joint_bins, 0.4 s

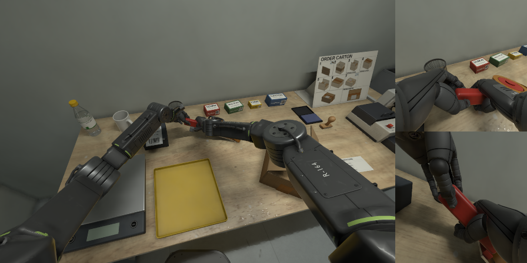R joints 73 7 -116 49 32 -20 101, 683 12 932, 16 33 -93, 98 5 18, 0, tips 17 37 97, 16 31 80, 4 26 72, -7 23 72, -19 34 85. L joints 48 15 -44 63 45 -50 51, 673 46 996, -1 -61 -79, -98 -15 13, 17, tips 13 -25 104, 18 -54 106, 3 -55 105, -10 -54 102, -23 -50 92. Torso joints 871. Base. Head 0 49. Camera 135 0 1538, 66 0 -75, 0 -100 0

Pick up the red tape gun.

128 128 128 128 128 128 128 0 128 128 128 128 128 128 128 128 128 128 128 128 128 128 128 128 128 128 128 128 128 128 72 128 137 130 129 119 130 128 124 129 128 124 128 128 125 128 128 128 128 128 128 128
